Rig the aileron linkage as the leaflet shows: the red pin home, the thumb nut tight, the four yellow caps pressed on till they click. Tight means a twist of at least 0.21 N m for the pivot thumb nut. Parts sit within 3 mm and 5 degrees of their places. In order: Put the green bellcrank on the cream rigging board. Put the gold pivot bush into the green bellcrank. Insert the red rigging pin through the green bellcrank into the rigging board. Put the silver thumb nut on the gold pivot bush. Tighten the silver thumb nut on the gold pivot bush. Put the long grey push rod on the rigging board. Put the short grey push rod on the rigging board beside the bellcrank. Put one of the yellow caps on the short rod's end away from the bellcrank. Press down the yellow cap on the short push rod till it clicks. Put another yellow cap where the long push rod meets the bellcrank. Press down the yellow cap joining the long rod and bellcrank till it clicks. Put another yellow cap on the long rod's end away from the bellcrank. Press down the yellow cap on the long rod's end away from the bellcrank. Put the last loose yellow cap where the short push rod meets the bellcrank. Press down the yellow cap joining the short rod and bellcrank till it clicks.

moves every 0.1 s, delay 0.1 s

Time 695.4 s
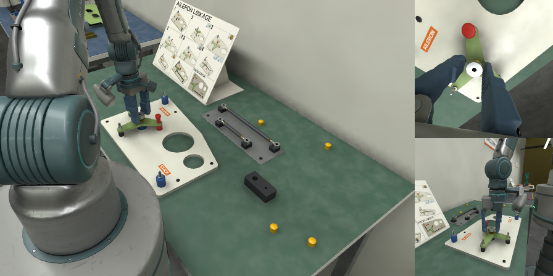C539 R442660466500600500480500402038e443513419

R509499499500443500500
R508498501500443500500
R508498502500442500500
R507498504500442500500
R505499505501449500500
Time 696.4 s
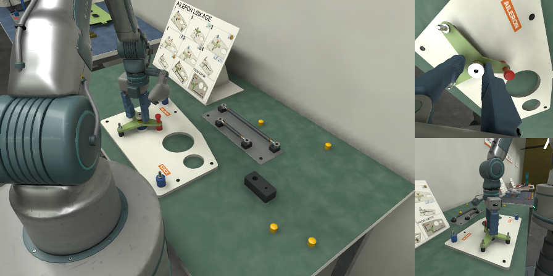C539 R447660470500600500596500471038e446514420

hold
R500499499500500500462
hold
hold
hold
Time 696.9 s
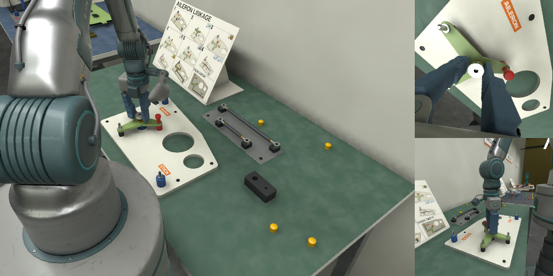C539 R447660470501600500596499471028e446514420

hold
hold
R500498497501507500500
R499499496501519500500
R497499495500534500500
R496499494500548501500
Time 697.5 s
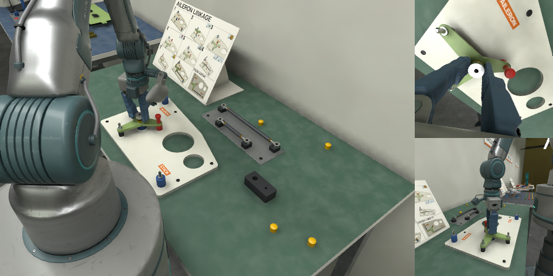C539 R447660469501600500585500447028e445514419

R494499494500557501500
R493499495500561501500
R492499496500561501500
R492499498500561501500
R492499499500561501500
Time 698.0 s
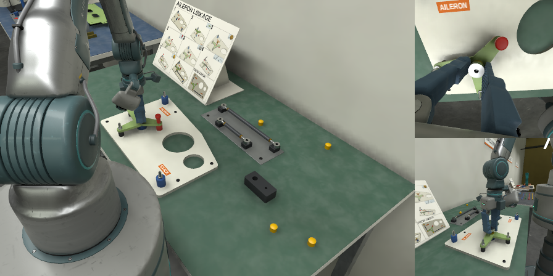C539 R444660467501600500504500400028e443513419

R492499501500561501500
R493499503500561500500
R494499504501561500500
R496499505501561501500
R497499505501561501500
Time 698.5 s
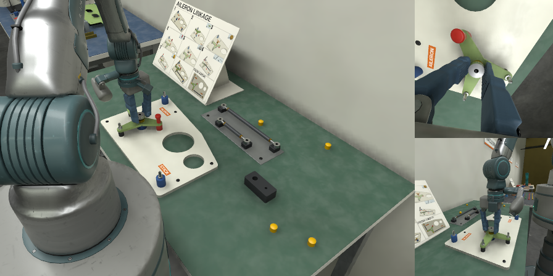C539 R440660469501600499412500452028e441514420

R499499506501561500500
R501499506501561500500
R502499505501561500500
R504499504501561500500
R505499503501561499500
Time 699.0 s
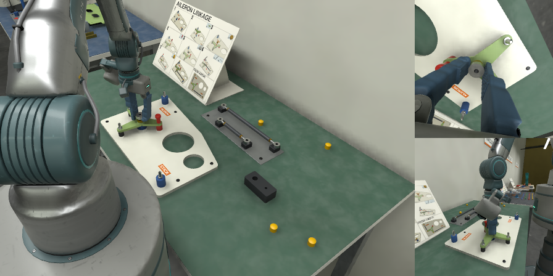C539 R441660473499600499418500558028e442516421

R506499502501561499500
R507499501500561499500
R507499499500561500500
R507499497500560499500
R507499496500560499500
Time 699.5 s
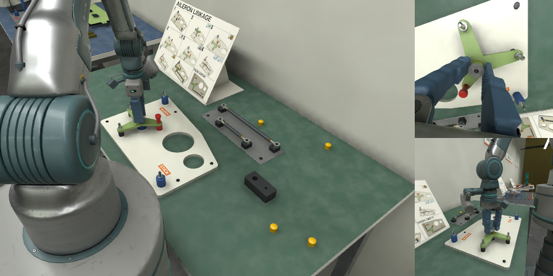C539 R444660474499600500516500599028e444516421

R506499494500561499500
R505499493500561499500
R504499493500554500500
R502499493500542500500
R501499495499527500514
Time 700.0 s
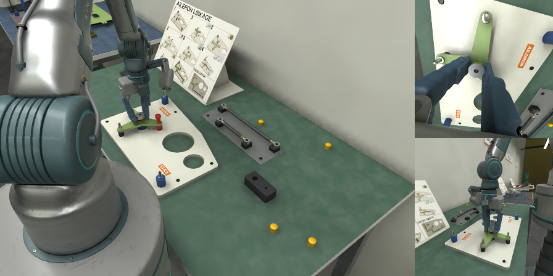C539 R447661472500600501593500536028e446515420

R500499496499512500510
hold
hold
R500499499500497500500
R502498500500492500500
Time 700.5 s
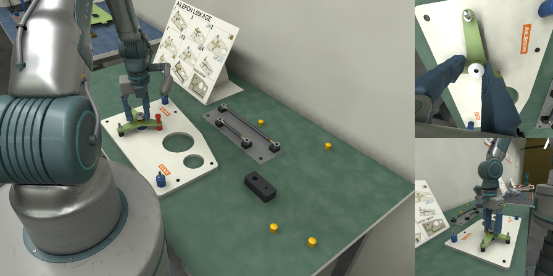C539 R447661471500600500598500520038e446515420

R502498503500478500500
R499498506500460500500
R496499507500447500500
R494499506501443500500
R493498504501443500500
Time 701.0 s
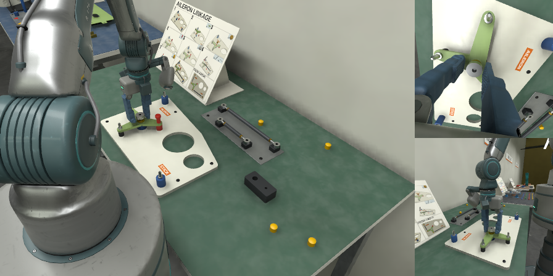C539 R447661474500600500567501574038e445517421

R492498502501443500500
R491498500500443500500
R491499498500443500500
R491498496500442500500
R492499494500442501500
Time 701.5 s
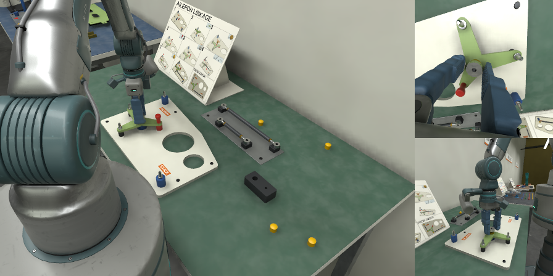C539 R442661475500600500470500595038e442517422

R493498494500443501500
R494498493500443501500
R495498491501443500500
R497499489500443500500
R499498489500443500500
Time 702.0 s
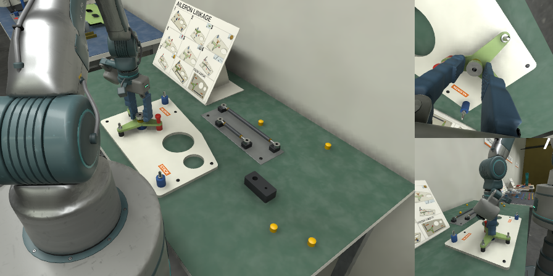C539 R439660471500600500401500511038e441515420

R502498490500443500500
R504498490500443500500
R505498491499443500500
R505499493500449500500
R506499497500459500500
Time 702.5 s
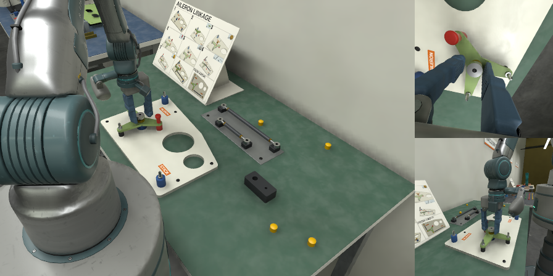C539 R441660467500600500438500422038e442513419

R505499499500474500500
R502499499499488500500
hold
hold
hold
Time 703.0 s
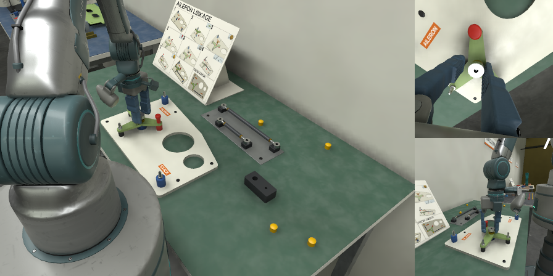C539 R442661467500600499459499409038e443513419

R500498499501500500462
hold
hold
hold
R499499499500507500500
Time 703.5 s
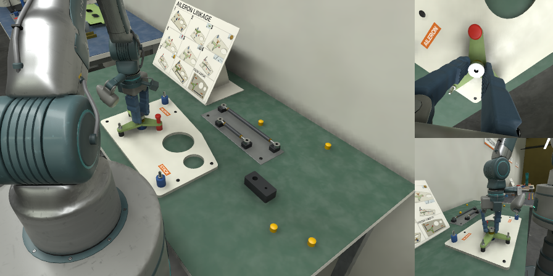C539 R442660467500600500458500409028e443513419

R498499500500519500500
R496499501500533500500
R495499502500545500500
R496499503501552500500
R497499504501555500500
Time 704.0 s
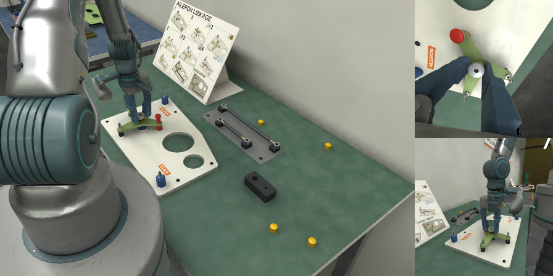C539 R440660469500600499413500451028e442514420

R498499505501555500500
R499499505500555500500
R501499505500556500500
R502499505501556500500
R503499504501555499500
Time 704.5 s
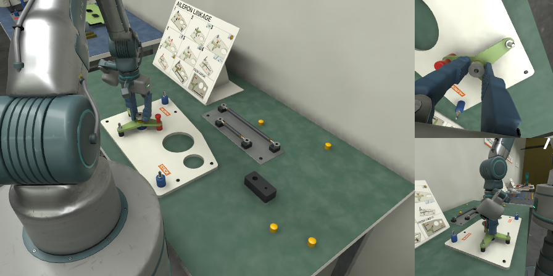C539 R440660472499600499413500548028e442516421

R504499503500555499500
R505499502500555499500
R506499501500556499500
R507499500500556499500
R508499498501556500500
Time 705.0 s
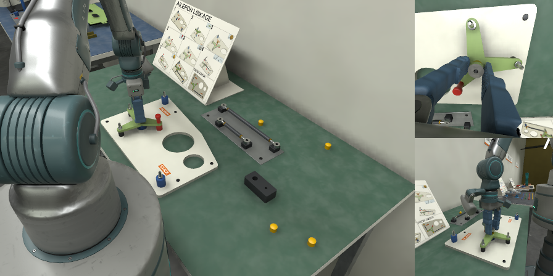C539 R444661474500600500504500600029e443516421

R507499497501556500500
R506499495500556500500
R505499494499556500500
R505499493499556500500
R503498492500551500500
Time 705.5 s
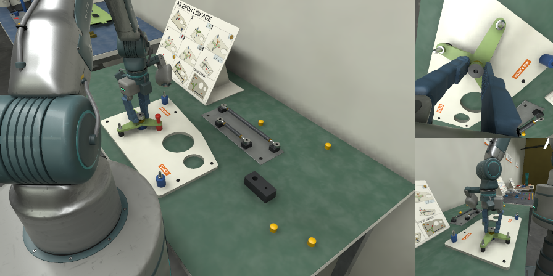C539 R446661473499600500581501558029e446516421

R502498493500541499500
R500498496499527500500
R499498497499513500500
hold
hold
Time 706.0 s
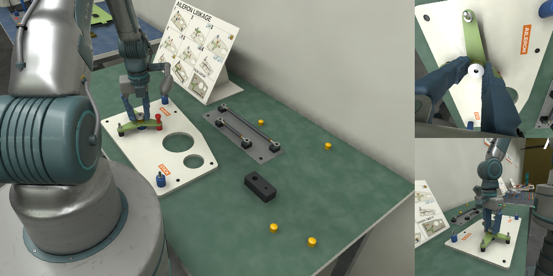C539 R447661471500600500598500520029e446515421

R499498498501500500515
R499498498501500500506
R499498498500500500500
hold
hold
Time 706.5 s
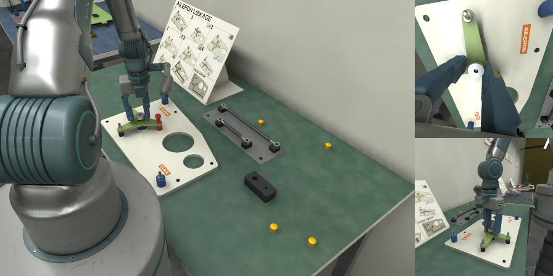C539 R447661471500600500598500520035e446515420

hold
R500497499
R501494499
R502481499
R505470499500499500500
R522469500500496500500
R540478501500494500492
